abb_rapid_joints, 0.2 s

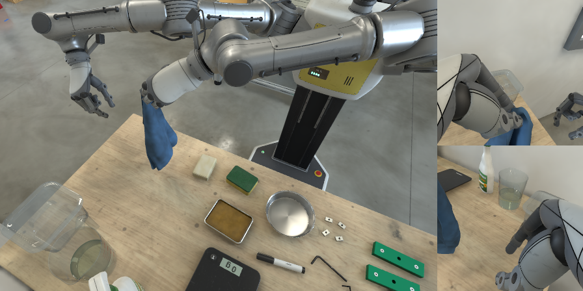R joints 103 47 131 46 -85 -97 -71, 609 -601 211, -12 41 -91, 97 26 -1, 16, tips 15 28 134, 17 73 136, 7 47 80, -11 43 72. L joints 125 9 -106 52 -46 26 -115, 619 -396 367, -14 -70 -70, -98 20 0, 0, tips 17 -43 135, 18 -57 136, 7 -48 67, -11 -47 60. Torso joints 737. Camera 948 -49 759, -54 -26 -80, -44 90 1
T_ROB_R: MoveAbsJ [102.6,47.3,131.1,45.7,-85.1,-97.1,-70.9], vmax, fine, tool0;
T_ROB_R: g_MoveTo 16.3;
T_ROB_R: Set_thumb [14.8,27.7,133.8];
T_ROB_R: Set_index [16.6,73.4,135.6];
T_ROB_R: Set_middle [6.9,47.0,80.4];
T_ROB_R: Set_ring [-11.0,43.1,71.7];
T_ROB_L: MoveAbsJ [125.1,8.7,-105.9,52.0,-45.8,25.5,-115.2], vmax, fine, tool0;
T_ROB_L: g_MoveTo 0.0;
T_ROB_L: Set_thumb [17.3,-43.4,134.7];
T_ROB_L: Set_index [17.7,-56.9,136.0];
T_ROB_L: Set_middle [7.0,-48.3,67.4];
T_ROB_L: Set_ring [-10.8,-46.8,60.2];
Set_torso [737.2];

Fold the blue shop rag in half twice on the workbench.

T_ROB_R: MoveAbsJ [102.6,47.3,131.4,46.1,-84.8,-97.4,-70.3], vmax, fine, tool0;
T_ROB_R: g_MoveTo 14.0;
T_ROB_R: Set_thumb [14.8,28.7,134.3];
T_ROB_R: Set_index [16.1,70.4,135.1];
T_ROB_R: Set_middle [6.9,47.0,80.5];
T_ROB_R: Set_ring [-11.0,43.1,71.8];
T_ROB_L: Set_thumb [21.2,-78.8,117.0];
T_ROB_L: Set_index [25.5,-21.0,116.2];
T_ROB_L: Set_middle [7.0,-48.3,67.3];
T_ROB_L: Set_ring [-10.8,-46.9,60.2];
